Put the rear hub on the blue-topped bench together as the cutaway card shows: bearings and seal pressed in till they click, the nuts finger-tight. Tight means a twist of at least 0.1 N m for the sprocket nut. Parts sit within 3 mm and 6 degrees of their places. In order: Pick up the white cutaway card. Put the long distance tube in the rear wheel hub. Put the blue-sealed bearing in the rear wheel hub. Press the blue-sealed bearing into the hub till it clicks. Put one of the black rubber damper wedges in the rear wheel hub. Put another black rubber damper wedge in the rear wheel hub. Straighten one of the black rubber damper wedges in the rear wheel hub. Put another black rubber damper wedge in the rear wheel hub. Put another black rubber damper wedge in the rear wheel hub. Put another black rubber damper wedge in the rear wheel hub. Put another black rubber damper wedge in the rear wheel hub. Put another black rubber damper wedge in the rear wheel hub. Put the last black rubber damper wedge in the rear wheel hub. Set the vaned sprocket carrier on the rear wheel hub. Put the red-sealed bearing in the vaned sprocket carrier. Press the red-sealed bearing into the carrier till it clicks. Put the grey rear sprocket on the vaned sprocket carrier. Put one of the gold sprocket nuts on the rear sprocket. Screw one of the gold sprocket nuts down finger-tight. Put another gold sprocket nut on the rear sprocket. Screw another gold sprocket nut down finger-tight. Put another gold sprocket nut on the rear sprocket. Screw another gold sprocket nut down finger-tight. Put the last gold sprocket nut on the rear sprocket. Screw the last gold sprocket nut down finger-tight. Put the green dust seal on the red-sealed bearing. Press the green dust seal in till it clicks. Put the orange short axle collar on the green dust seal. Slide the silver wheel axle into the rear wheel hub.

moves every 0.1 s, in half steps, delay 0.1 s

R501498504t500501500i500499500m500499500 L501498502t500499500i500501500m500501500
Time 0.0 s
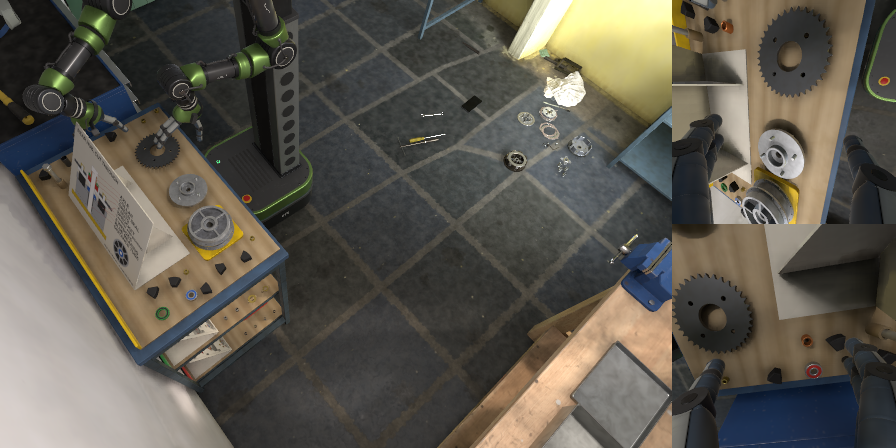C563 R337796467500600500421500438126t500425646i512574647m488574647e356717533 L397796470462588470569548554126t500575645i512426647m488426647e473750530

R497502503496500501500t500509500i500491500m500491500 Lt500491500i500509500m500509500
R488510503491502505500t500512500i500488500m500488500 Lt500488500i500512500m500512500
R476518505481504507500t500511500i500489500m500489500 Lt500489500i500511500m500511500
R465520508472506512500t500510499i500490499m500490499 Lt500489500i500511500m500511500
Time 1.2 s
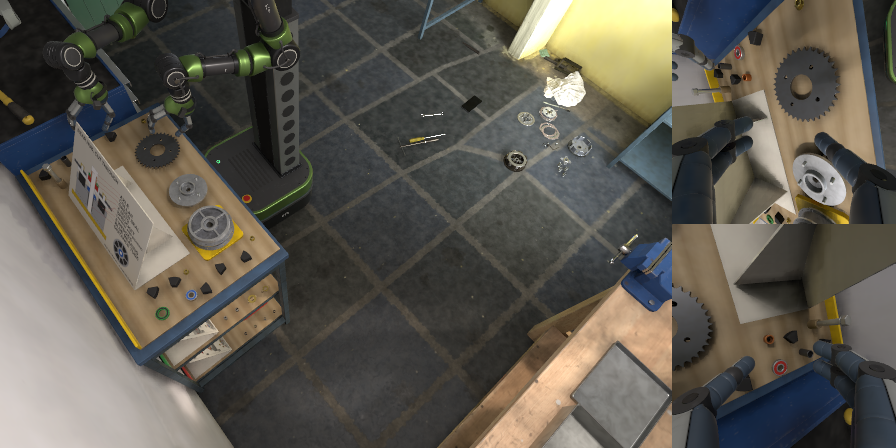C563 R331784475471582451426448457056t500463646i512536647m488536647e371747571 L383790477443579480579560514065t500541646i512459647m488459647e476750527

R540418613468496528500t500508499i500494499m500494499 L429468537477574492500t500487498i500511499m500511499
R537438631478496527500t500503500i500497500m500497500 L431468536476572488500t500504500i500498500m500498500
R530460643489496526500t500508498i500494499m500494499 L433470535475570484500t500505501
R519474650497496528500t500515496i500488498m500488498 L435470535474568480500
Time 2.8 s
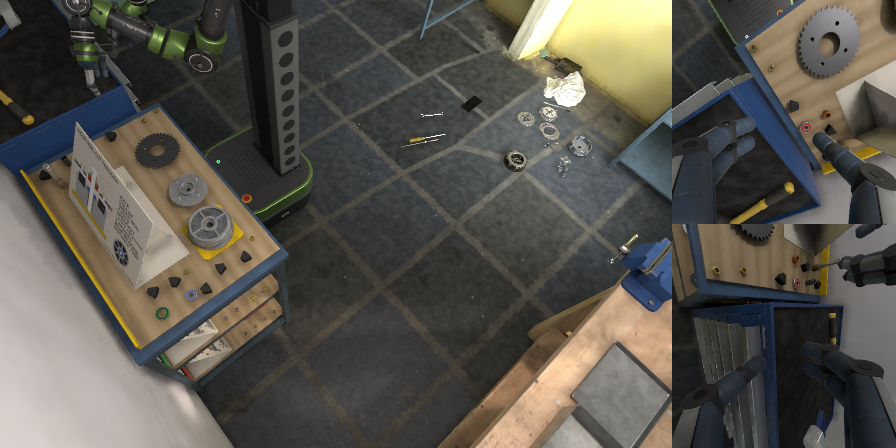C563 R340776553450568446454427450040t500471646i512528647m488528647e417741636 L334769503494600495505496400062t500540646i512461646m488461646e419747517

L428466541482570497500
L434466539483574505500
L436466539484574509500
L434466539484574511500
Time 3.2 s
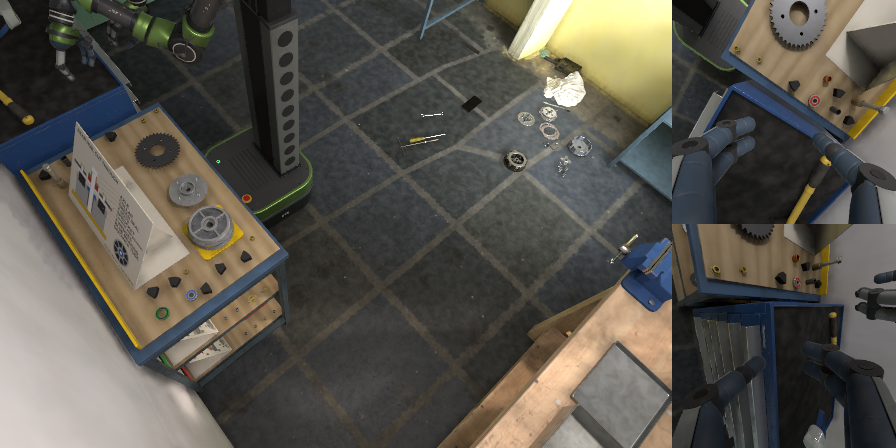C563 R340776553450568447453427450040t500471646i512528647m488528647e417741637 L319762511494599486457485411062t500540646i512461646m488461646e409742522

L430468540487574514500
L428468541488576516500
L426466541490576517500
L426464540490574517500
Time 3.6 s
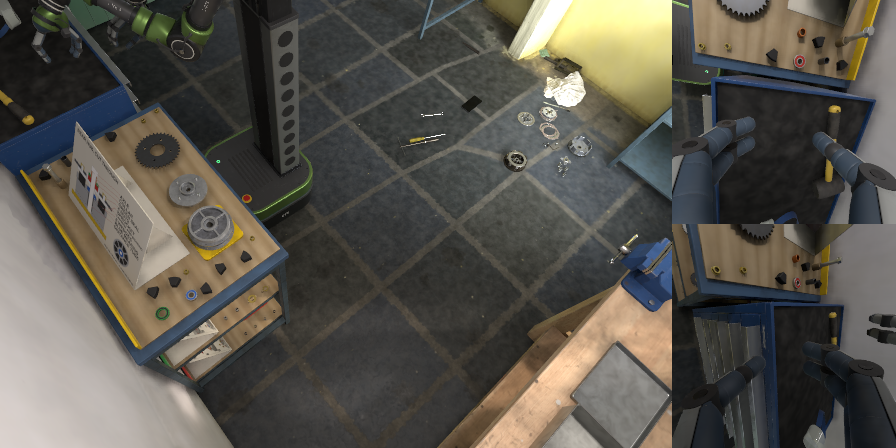C563 R340776553450568447453427450040t500471646i512528647m488528647e417741636 L307757517482597483427475436062t500540646i512461646m488461646e408741523

L428464539493570519500
L431466536495566518500
L442470531499554517500
L457476523499542513500
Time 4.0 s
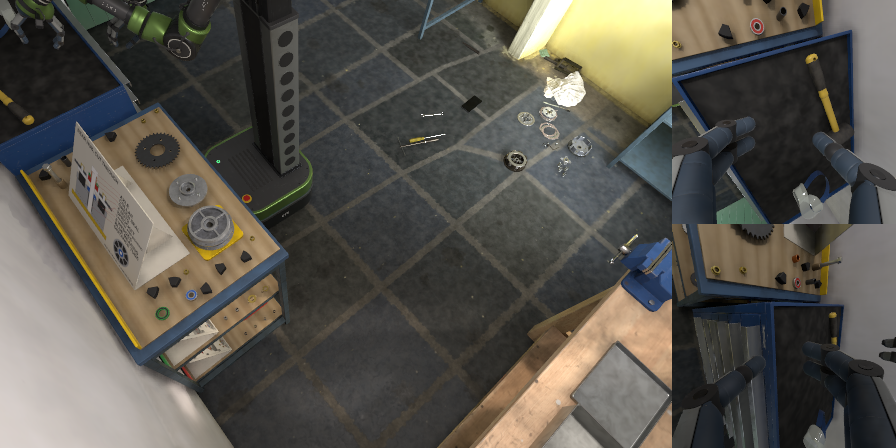C563 R340776553450568447453427450040t500471646i512528647m488528647e417741636 L293751524467594489410465473062t500540646i512461646m488461646e406740523

L475486513502526508500
hold
L501496502
hold
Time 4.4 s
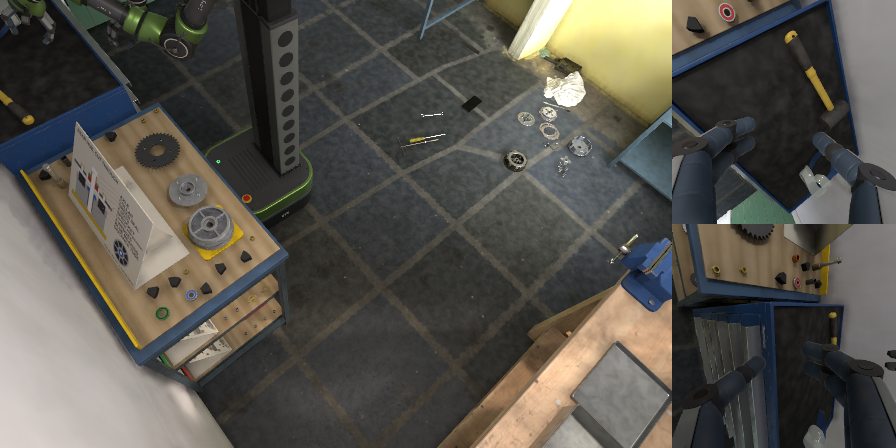C563 R340776553450568447453427450040t500471646i512528647m488528647e417741636 L288749527462592494409462487062t500540646i512461646m488461646e404739522

L504498501501500502500
hold
hold
hold
hold
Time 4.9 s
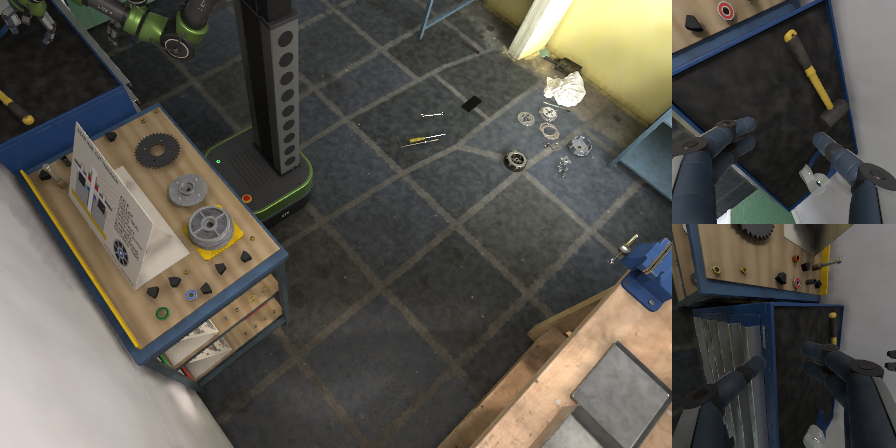C563 R340776553450568447453427450040t500471646i512528647m488528647e417741636 L288749527462592495409461487062t500540646i512461646m488461646e404739522

R504498501 L506496500
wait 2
L504498499
R504498499
hold
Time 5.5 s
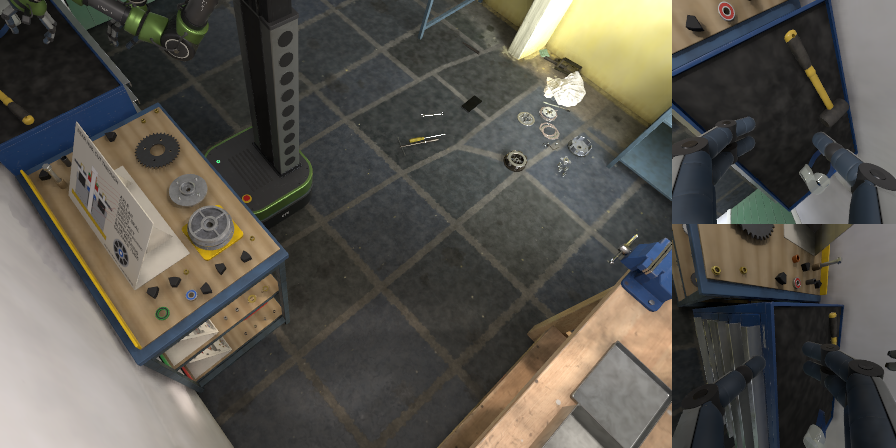C563 R340776553450568447453427450040t500471646i512528647m488528647e417740637 L289749527462592495409461487062t500540646i512461646m488461646e404739522

B500501502
B500507511
B501517528
B501528545
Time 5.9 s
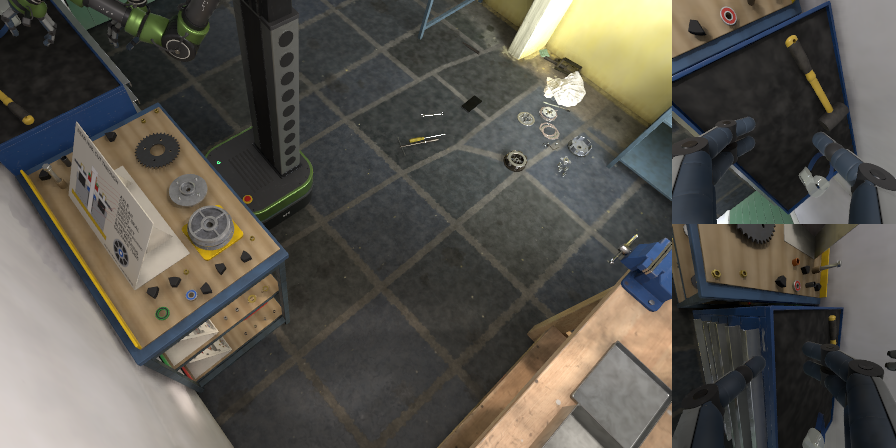C563 R341776550452568445454427449040t500471646i512528647m488528647e417740636 L290749523462592493409461485062t500540646i512461646m488461646e406739520

B501535558
L511498489 B501539564
B501538562
B501533554
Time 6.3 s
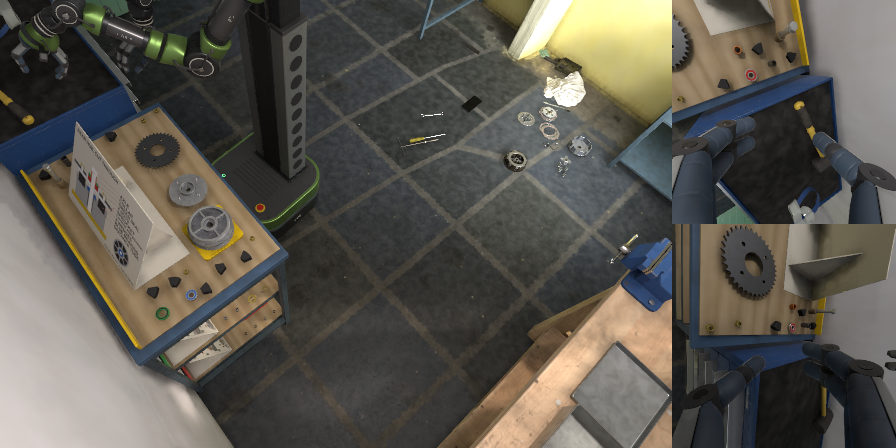C563 R356776521461568438464427442040t500471646i512528647m488528647e414741622 L311749485463592487413461469062t500540646i512461646m488461646e423740505

B501524540
B500513522
B501506512
B504510519
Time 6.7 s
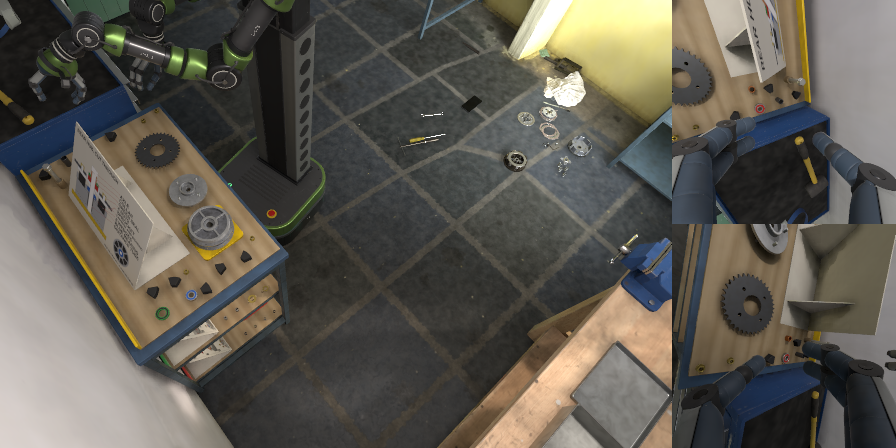C563 R368776507468568434470427438040t500471646i512528647m488528647e416740610 L326749467464592484417461461062t500540646i512461646m488461646e438739496

B508520536
B510530552
B512536561
B513538562
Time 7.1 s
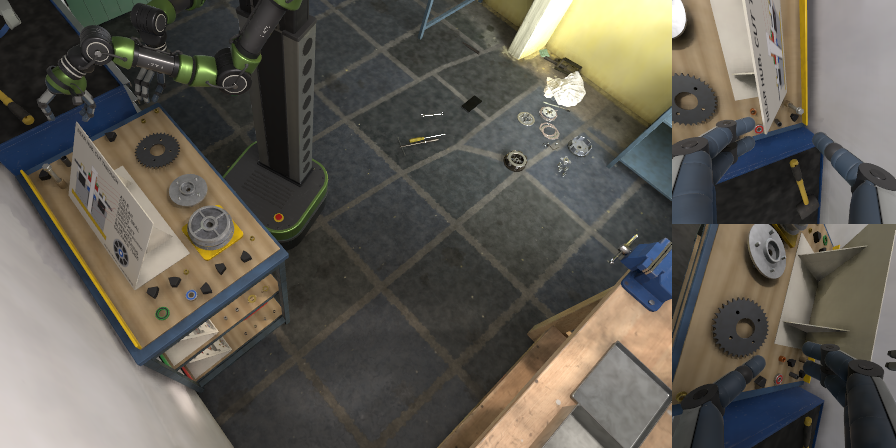C563 R377776491476568431477427436040t500471646i512528647m488528647e415741600 L340749446467592479422461452062t500540646i512461646m488461646e447739488

B512535557
B509528546
B505517529
B501505512
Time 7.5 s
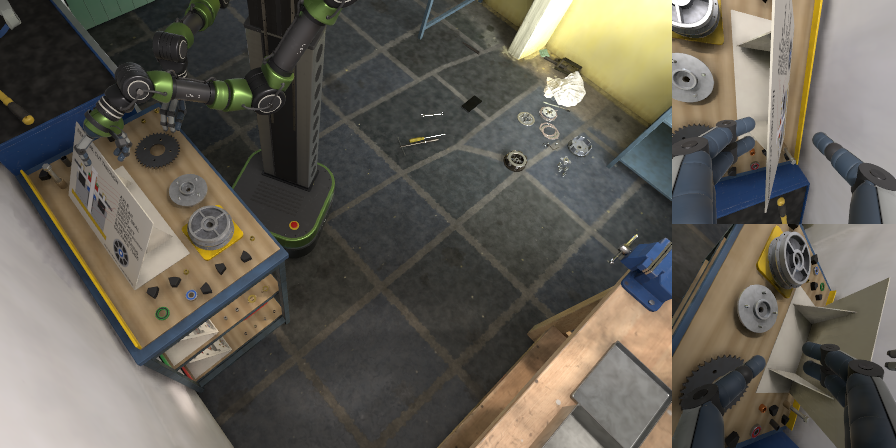C563 R399776467486569429488427432040t500471646i512528647m488528647e417740581 L370749417470592475430461440062t500540646i512461646m488461646e468739476

hold
hold
hold
hold
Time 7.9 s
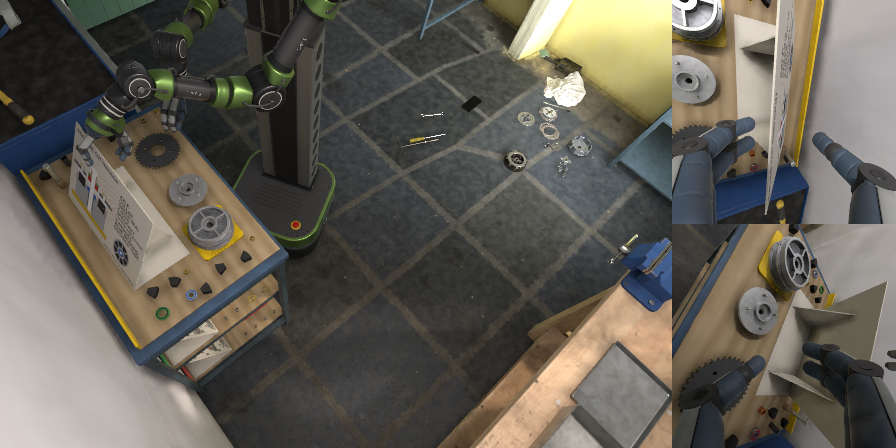C563 R398776468488568428488427433040t500471646i512528647m488528647e418740579 L369749418471592474431461439062t500540646i512461646m488461646e470739476

hold
hold
hold
hold
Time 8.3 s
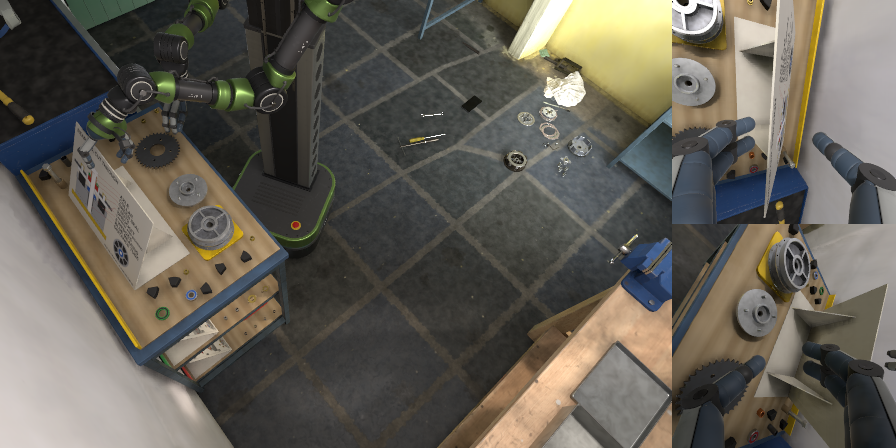C563 R399776467487568428488427433040t500471646i512528647m488528647e417741579 L370749416471592475431461439062t500540646i512461646m488461646e470739475

hold
hold
hold
L506518500499500502500
